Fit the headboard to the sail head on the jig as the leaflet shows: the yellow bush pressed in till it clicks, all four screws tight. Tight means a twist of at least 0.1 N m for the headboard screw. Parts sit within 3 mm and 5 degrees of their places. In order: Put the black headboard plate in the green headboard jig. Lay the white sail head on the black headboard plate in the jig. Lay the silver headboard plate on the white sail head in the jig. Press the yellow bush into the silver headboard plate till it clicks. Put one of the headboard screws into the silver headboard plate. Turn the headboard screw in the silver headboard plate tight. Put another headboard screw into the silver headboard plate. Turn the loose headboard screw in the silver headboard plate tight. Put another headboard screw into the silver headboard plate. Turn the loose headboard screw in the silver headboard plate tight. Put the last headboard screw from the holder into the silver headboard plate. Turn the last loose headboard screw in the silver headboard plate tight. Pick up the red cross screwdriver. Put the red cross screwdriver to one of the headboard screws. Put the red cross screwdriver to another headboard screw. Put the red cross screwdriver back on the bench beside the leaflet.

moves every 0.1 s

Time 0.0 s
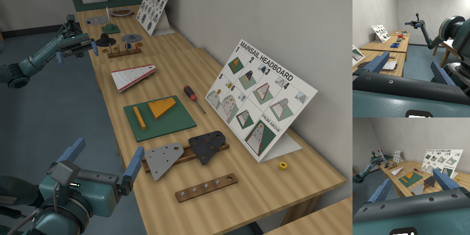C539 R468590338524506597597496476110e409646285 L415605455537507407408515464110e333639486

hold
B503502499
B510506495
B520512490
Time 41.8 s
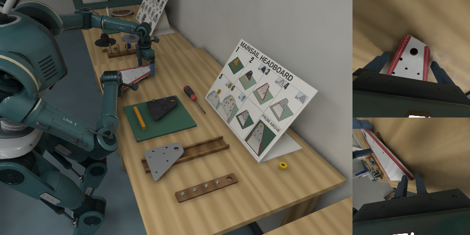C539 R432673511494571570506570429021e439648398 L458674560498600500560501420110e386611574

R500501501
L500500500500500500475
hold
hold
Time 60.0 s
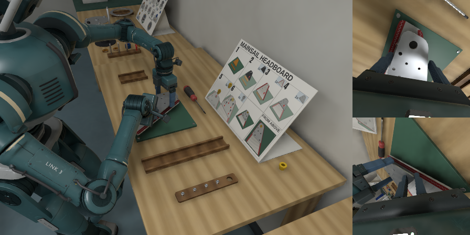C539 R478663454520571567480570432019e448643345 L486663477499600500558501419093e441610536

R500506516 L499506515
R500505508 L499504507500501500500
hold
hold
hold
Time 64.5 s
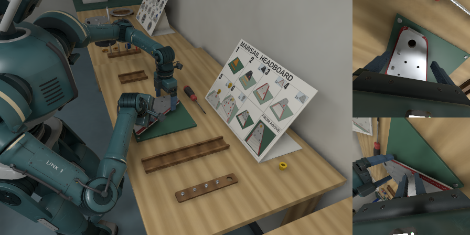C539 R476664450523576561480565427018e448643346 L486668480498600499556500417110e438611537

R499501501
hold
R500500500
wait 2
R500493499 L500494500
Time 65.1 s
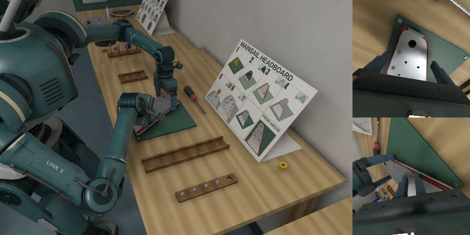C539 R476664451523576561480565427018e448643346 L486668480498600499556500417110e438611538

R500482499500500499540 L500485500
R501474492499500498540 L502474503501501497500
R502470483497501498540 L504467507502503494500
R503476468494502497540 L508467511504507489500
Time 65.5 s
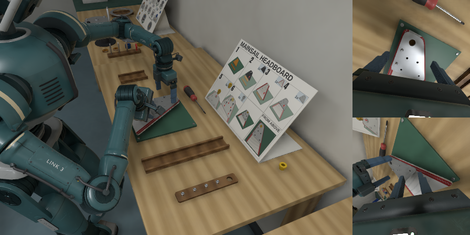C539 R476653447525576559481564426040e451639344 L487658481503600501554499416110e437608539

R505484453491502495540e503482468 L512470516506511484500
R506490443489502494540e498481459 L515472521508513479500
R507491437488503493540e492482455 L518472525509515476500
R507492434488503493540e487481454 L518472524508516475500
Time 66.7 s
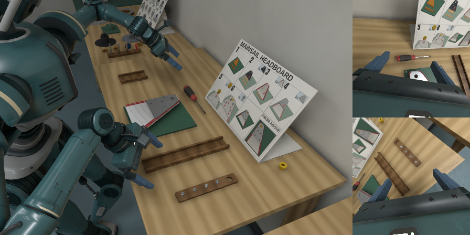C539 R485639364556582512484525404110e423611291 L501632501570571506509500400110e409592551

R507490435487503493500
R507489437488503493500
R506490440489503493500
R505492448491503494500
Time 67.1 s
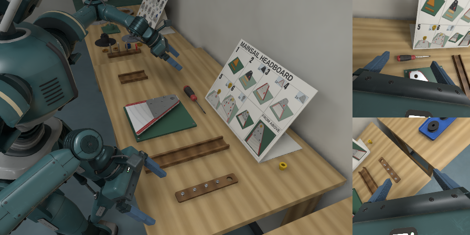C539 R488635336565576495482509402110e403599283 L501632501570571506509500400110e409592551

R505492456492503495500
R503494467494502496500
R502496476495501497500
R502498486
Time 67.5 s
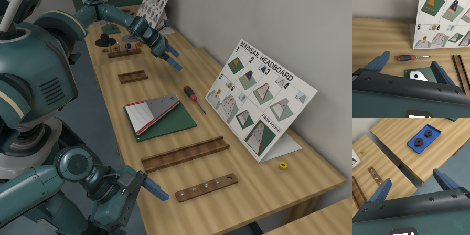C539 R490632321569571486479501402110e393593282 L501632501570571506509500400110e409592551

R501499495
hold
hold
hold
B500499501
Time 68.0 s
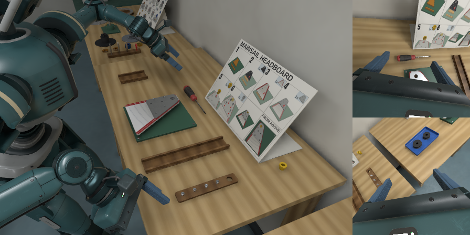C539 R490632319569571485479500402110e392592282 L501632501570571506509500400110e409592551

B499497505
B498494509
B497491514
B497488518
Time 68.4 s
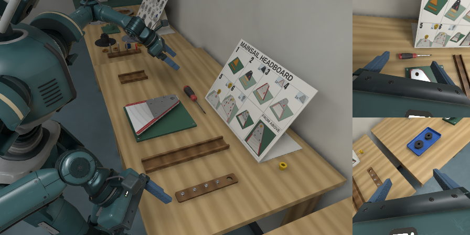C539 R492632320570571488482500402110e395592280 L497632502570571508512499401110e404592549

B496485522
B495482526
B495480530
B494478533
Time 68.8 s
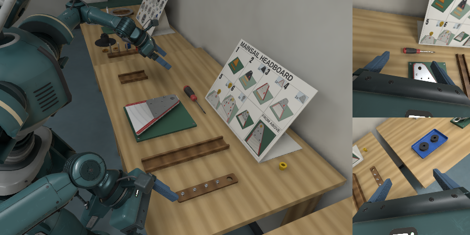C539 R497632322570571494491500400110e403592274 L487632503569571514520499402110e392592543

B493476536
B493473540
B493471543
B492469546
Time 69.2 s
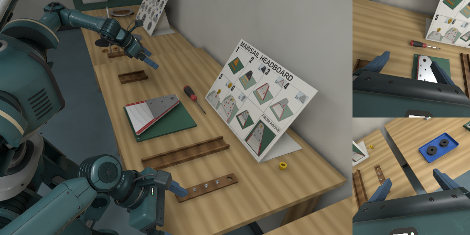C539 R505632325571571502503500400110e417592266 L472632504567571523533499405110e373592531

B492467549
L500500500 B492465551
B491464553
B491463555
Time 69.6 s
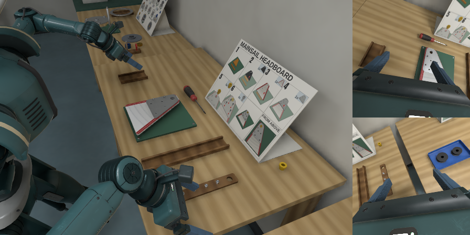C539 R514632330569571514519500402110e436592258 L453632502562571533547499412110e351592513

B491462556
B491462557
B490461558
B490461559
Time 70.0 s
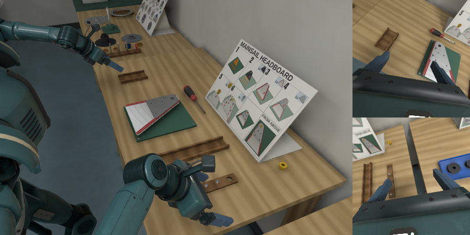C539 R523632338566571526536500407110e459592253 L432632496555571543562499422110e330592490

B491461558
B491461558
B490461558
B490461557
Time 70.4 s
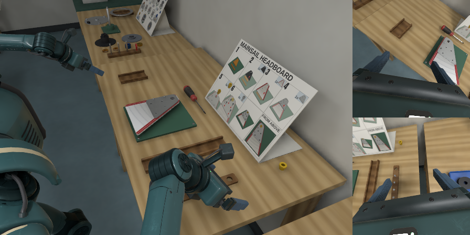C539 R530632347560571537552500415110e482592252 L413632486547571553575499434110e313592462

B491462556
B491463555
B491465553
B492466551
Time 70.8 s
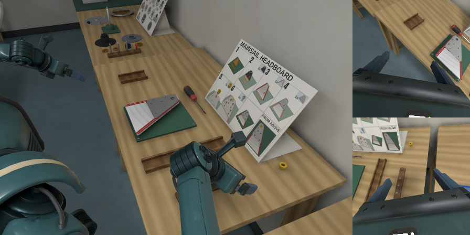C539 R535632356553571547566500425110e505592255 L396632474537571560585499447110e302592433

B492467548
B492469546
B492471543
B493473540
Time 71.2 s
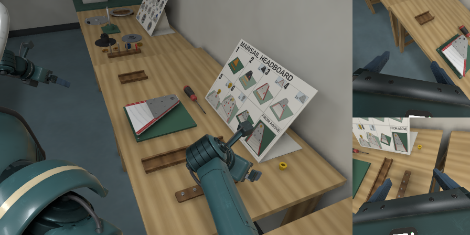C539 R538632365546571554576500435110e523592260 L384632462529571564592499460110e297592408

B494475537
B494478534
B495480530
B495483525
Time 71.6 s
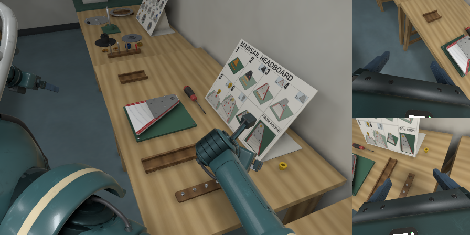C539 R540632371540571558582500443110e535592266 L377632453522571567595499469110e295592389

B496486521
B497488518
B498491514
B498494509
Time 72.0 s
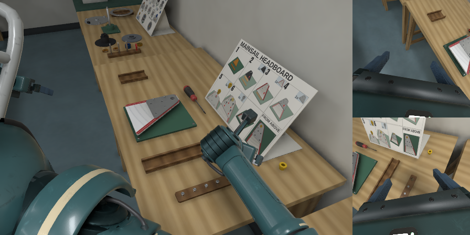C539 R540632375537571560585500447110e542592270 L374632448519571568597500474110e295592379

B499497504
hold
hold
R508504503499496500460
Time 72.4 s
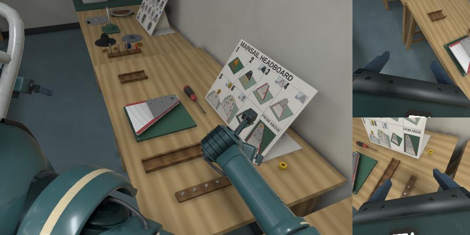C539 R541632375537571560585500448110e543592270 L374632447518571568597500474110e296592377

R517508506499492500460
R527513509499488501460
R534516512499484501460
R540518513498481500464
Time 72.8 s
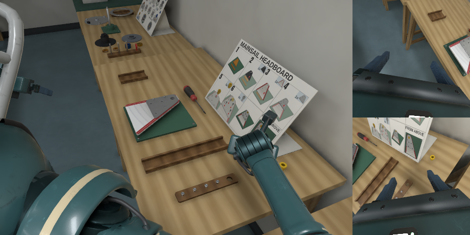C539 R554638379523573565594500466077e542592269 L374632447518571568597499474110e296592377

R542519514498480500500
R543519515498480500500
R544519514498480500500
R543519514499480500500
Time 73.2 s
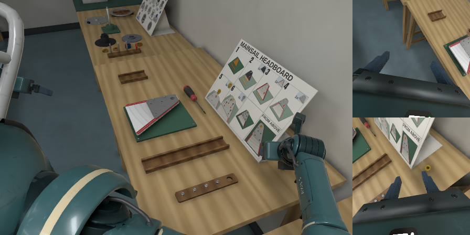C539 R573647386503575566600500496054e544599277 L374632447518571568597500474110e296592377

R539519513499481499500
R535519513499483499500
R528521513499486499500
R520522513499490499500
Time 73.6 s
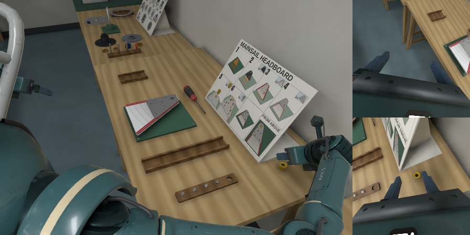C539 R587656392487576564598500520054e545609297 L374632447518571568597500474110e296592377

R510519511499494500500
R503514509
R501507505499500499500
R501502501
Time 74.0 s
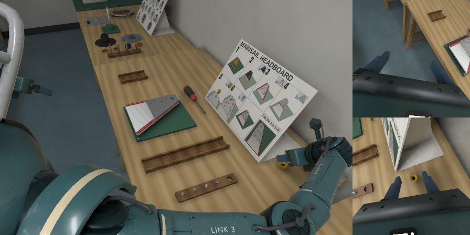C539 R588661395485577562597500523054e543612307 L374632447518571568597500474110e296592377

hold
hold
R500508502500500500487
R500515504
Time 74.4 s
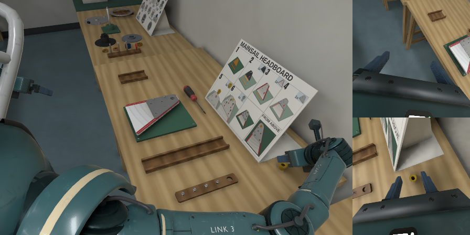C539 R588663395485577562597500523046e543612308 L374632447518571568597500474110e296592377

R499517506
R499516506
R499513505
R500510503
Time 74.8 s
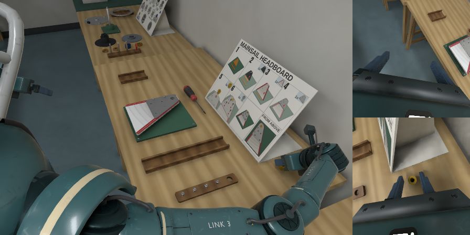C539 R588669398485577562597500523041e542615312 L374632447518571568597500474110e296592377

R500508503
R500507503
R499504502
R500501500
